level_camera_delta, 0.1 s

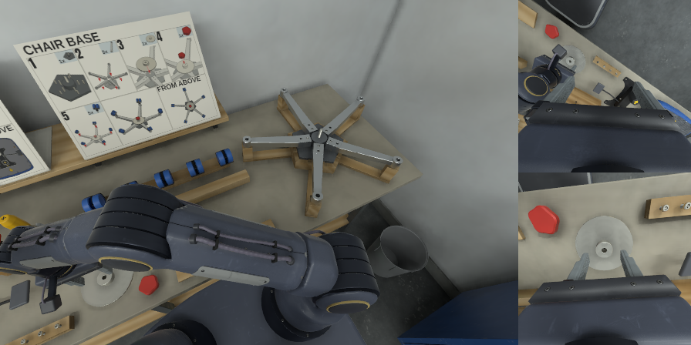R -428 660 130, -1 100 0, -90 -1 -43, 58. L -491 425 -21, 0 100 0, -58 0 -81, 110. Base. Camera 1508, 0 82 57, 100 0 0

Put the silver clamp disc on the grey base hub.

R500507500 L500500500 B500500500
